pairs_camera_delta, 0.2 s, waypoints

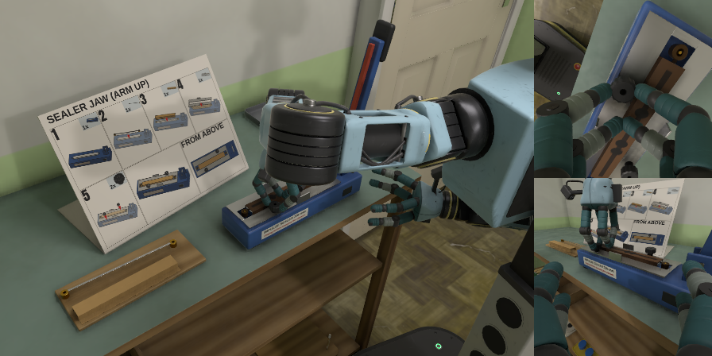R 234 37 1047, -98 -13 13, 18 -60 77, 112, tips 19 -66 131, 19 66 131, -19 66 131, -19 -66 131. L 25 43 1037, -4 79 61, -89 -30 33, 19, tips 19 18 130, 19 -17 131, -19 -5 127, -19 6 127. Base. Camera 757, 4 -79 -62

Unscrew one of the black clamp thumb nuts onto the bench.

R: position x=+0 y=+0 z=+0 rotation rx=+0.1 ry=+0.0 rz=+0.0 thumb thumb_x=+0 thumb_y=+0 thumb_z=+0 index index_x=+0 index_y=+0 index_z=+0 middle middle_x=+0 middle_y=+0 middle_z=+0 ring ring_x=+0 ring_y=+0 ring_z=+0 | L: position x=-8 y=-1 z=+2 rotation rx=+0.8 ry=-16.9 rz=-13.3 grip=-15 thumb thumb_x=+0 thumb_y=-14 thumb_z=-5 index index_x=-1 index_y=+26 index_z=-12 middle middle_x=+0 middle_y=+11 middle_z=-6 ring ring_x=+0 ring_y=-12 ring_z=-6 | base forward=+0 left=+0 turn_left=+0.0
